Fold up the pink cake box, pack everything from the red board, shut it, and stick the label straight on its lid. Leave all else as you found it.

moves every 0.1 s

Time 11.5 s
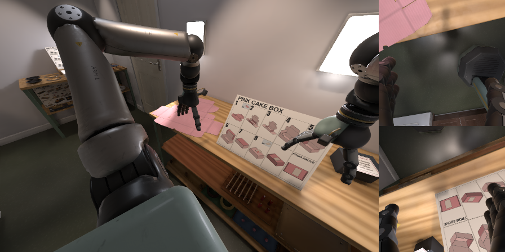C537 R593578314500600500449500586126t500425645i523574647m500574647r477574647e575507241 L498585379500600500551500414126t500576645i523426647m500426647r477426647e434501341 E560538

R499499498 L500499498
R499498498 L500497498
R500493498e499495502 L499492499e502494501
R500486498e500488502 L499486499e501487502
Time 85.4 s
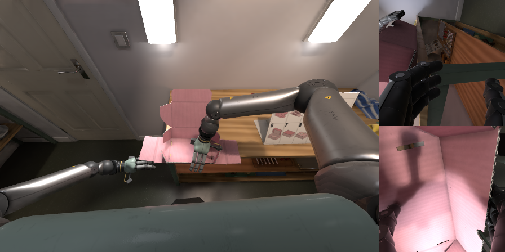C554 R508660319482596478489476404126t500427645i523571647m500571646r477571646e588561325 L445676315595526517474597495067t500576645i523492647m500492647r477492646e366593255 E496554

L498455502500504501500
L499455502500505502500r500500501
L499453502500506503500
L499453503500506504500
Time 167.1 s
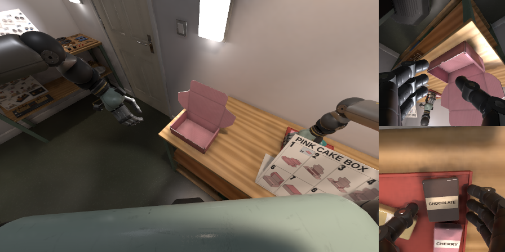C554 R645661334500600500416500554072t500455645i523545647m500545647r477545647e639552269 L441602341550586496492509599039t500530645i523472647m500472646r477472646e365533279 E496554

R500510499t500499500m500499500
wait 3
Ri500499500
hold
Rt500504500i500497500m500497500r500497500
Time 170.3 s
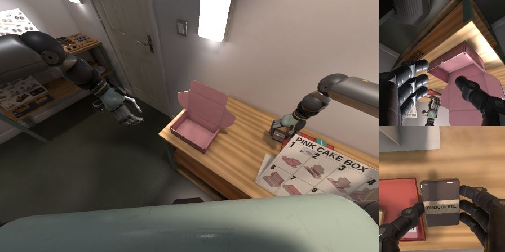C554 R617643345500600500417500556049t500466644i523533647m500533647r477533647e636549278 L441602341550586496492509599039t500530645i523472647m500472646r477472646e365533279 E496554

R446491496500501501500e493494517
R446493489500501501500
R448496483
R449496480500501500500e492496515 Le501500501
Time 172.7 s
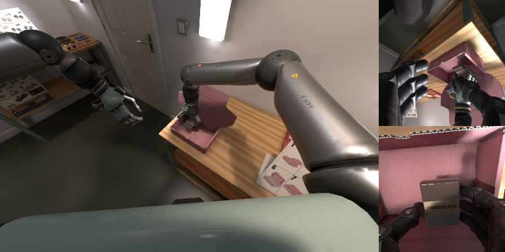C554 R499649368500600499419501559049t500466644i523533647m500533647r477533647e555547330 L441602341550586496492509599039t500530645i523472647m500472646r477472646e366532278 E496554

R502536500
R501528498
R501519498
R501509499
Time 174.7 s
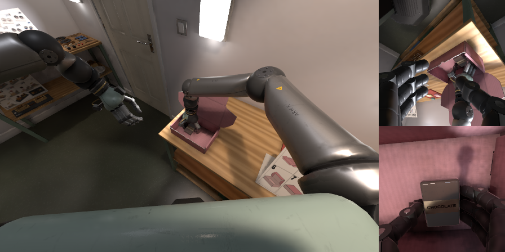C554 R499663368500600500419500559053t500463645i523535647m500535647r477534647e553555329 L441602341550586496492509599039t500530645i523472647m500472646r477472646e366532278 E496554

Rt500492500i500508500m500508500r500508500
Rt500492500i500508500m500508500r500508500
hold
hold
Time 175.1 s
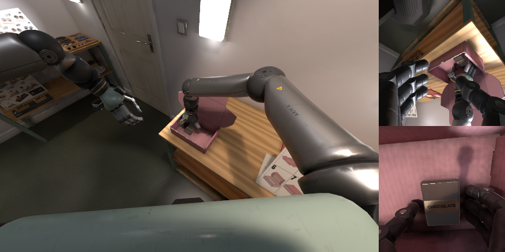C554 R499663368500600500419500559070t500456645i523543647m500543647r477543647e553555329 L441602341550586496492509599039t500530645i523472647m500472646r477472646e366532278 E496554

hold
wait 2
R501491499
R500474499
R501460499
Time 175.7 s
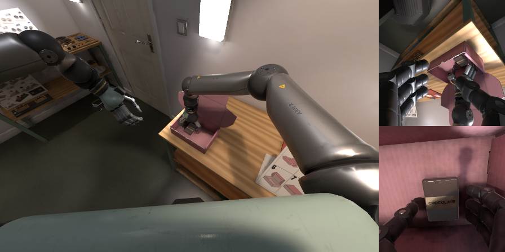C554 R500660368500600500419500559070t500455645i523543647m500543647r477543647e554553330 L441602341550586496492509599039t500530645i523472647m500472646r477472646e366532278 E496554

R503454498
R509458491
R520468480e529477498
R530481470e536476495 Le501500503
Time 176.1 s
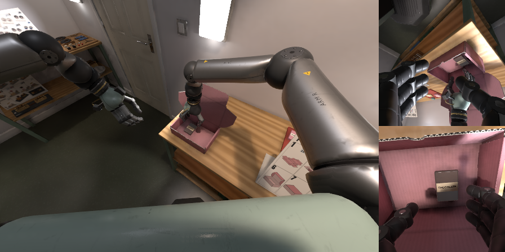C554 R504642364500600501419499559070t500455645i523543647m500543647r477543647e564543329 L441603341550586496492509599039t500530645i523472647m500472646r477472646e366532278 E496554

R536492465e539485493
R539499463e542495491
R539499463e545496488
R540500464
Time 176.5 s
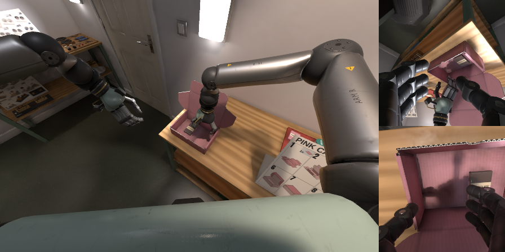C554 R519640349500600501419499559070t500455645i523543647m500543647r477543647e582538325 L441603341550586496492509599039t500530645i523472647m500472646r477472646e366533279 E496554

R542500465
R544499469
R546498474
R549498480499501500500e542499473
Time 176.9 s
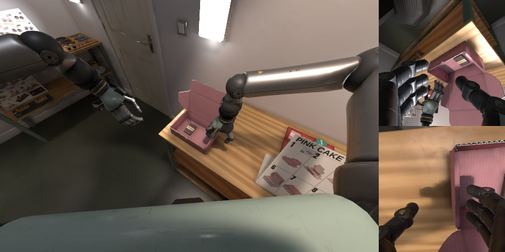C554 R535639338500600501419499559070t500455645i523543647m500543647r477543647e602538316 L441602341550586496492509599039t500530645i523472647m500472646r477472646e366533279 E496554

R551499487e540499470
R553500493e539502467
R554500497e537504465
R554500501e532505466
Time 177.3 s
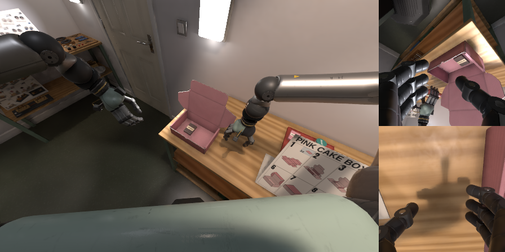C554 R560639333499600500420499560070t500455645i523543647m500543647r477543647e620538301 L441602341550586496492509599039t500530645i523472647m500472646r477472646e366533279 E496554

R553501505
R553502509500501499500
R551501514
R549501517
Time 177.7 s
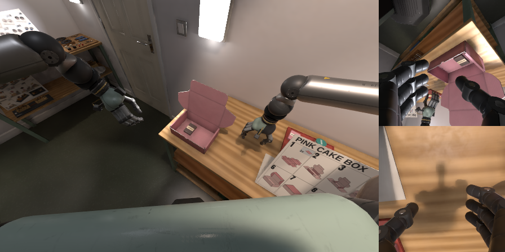C554 R583640337499600500420500560070t500455645i523543647m500543647r477543647e630541288 L441602341550586496492509599039t500530645i523472647m500472646r477472646e365533279 E496554

R547502520
R546503521500501499500
R546501522
R546500519501501500500
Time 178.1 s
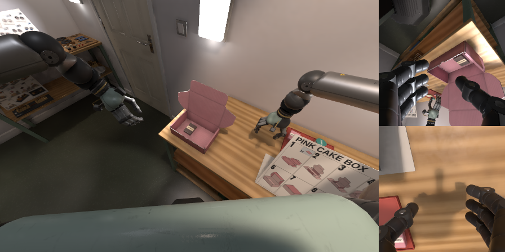C554 R601641345500600499421500561070t500455645i523543647m500543647r477543647e632543285 L441602341550586496492509599039t500530645i523472647m500472646r477472646e365533279 E496554

R548500516501501500500e500499500
R550501511501502499500e498499503
R552502508e499500502
R552504503500501499500
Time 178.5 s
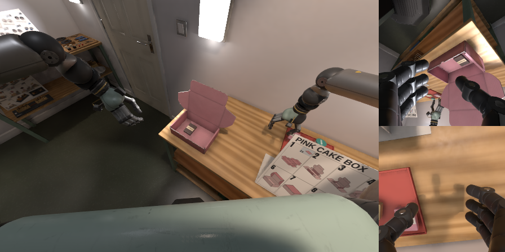C554 R626643353499600500422499562070t500455645i523543647m500543647r477543647e632543284 L441602341550586496492509599039t500530645i523472647m500472646r477472646e365533279 E496554

R551503500500501500500
R551504498
R551506498501502499500
R544511498
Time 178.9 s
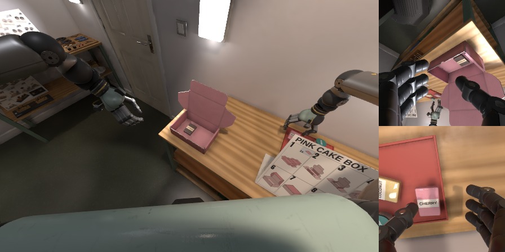C554 R648645353499600500423499564070t500455645i523543647m500543647r477543647e631545286 L441602341550586496492509599039t500530645i523472647m500472646r477472646e365533279 E496554

R531519498e493516514
R517519499500500499500
R507510498
hold
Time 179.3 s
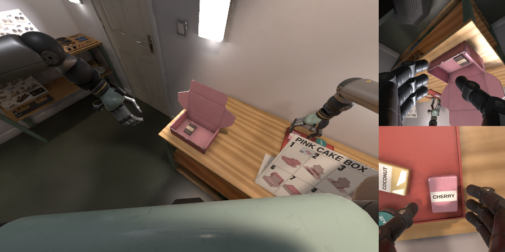C554 R657652352499600500423500564070t500455645i523543647m500543647r477543647e629550290 L441602341550586496492509599039t500530645i523472647m500472646r477472646e365533279 E496554

R499498498
hold
hold
hold
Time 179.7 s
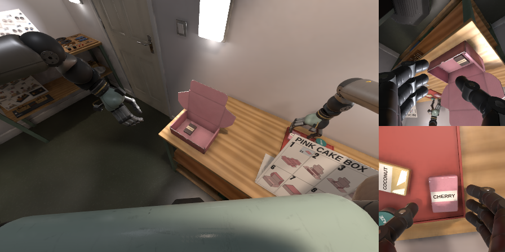C554 R658652353500600500423500564070t500455645i523543647m500543647r477543647e629550290 L441602341550586496492509599039t500530645i523472647m500472646r477472646e365533279 E496554

R497499499
hold
R498498499
hold
hold
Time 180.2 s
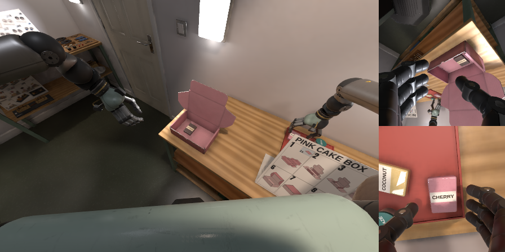C554 R657652353500600500423500564070t500455645i523543647m500543647r477543647e629550290 L441602341550586496492509599039t500530645i523472647m500472646r477472646e365533279 E496554

R501511503
R502522506
R501525504
R500520501
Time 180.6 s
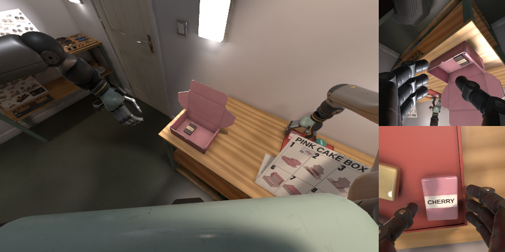C554 R658661354500600500423500564070t500455645i523543647m500543647r477543647e626555294 L441603341550586496492509599039t500530645i523472647m500472646r477472646e365533279 E496554

R499510499
R499502498
R499498498
hold
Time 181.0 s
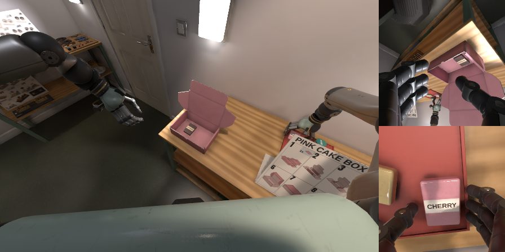C554 R658663354500600500423500564070t500455645i523543647m500543647r477544647e625557295 L441602341550586496492509599039t500530645i523472647m500472646r477472646e365533279 E496554

hold
hold
Rt500504500i500496500m500496500r500496500
Rt500505500i500495500m500495500r500495500
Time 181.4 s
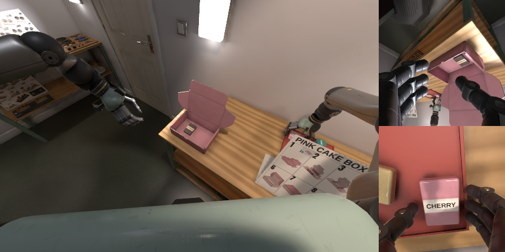C554 R658663355500600500423500564068t500457645i523542647m500542647r477542647e625557295 L441602341550586496492509599039t500530645i523472647m500472646r477472646e365533279 E496554

Rt500505500i500495500m500495500r500495500
Rt500505500i500495500m500495500r500500499
Rt500505500i500495500m500499500r500501500
Rt500505500i500495500r500501500
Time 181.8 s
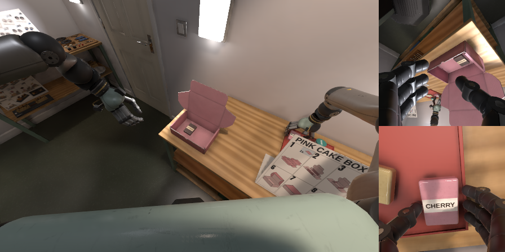C554 R658663355500600500423500564060t500461645i523537647m500539647r477541646e625557295 L441602341550586496492509599039t500530645i523472647m500472646r477472646e365533279 E496554

Rt500505500i500501500
Rt500505500i500502500
Rt500505500
Rt500505500
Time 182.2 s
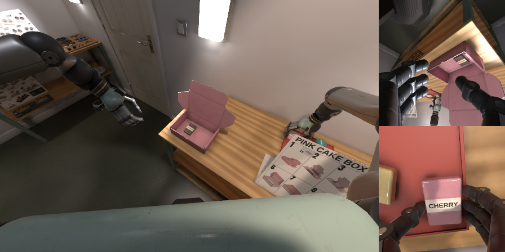C554 R658663355500600500423500564055t500466645i523537647m500539647r477542646e625557295 L441602341550586496492509599039t500530645i523472647m500472646r477472646e365533279 E496554

Rt500505500
Rt500501500
Rt500503499i500496500m500497500r500497500
Rt500507499i500494500m500495500r500495500
Rt500510497i500492499m500494499r500494499
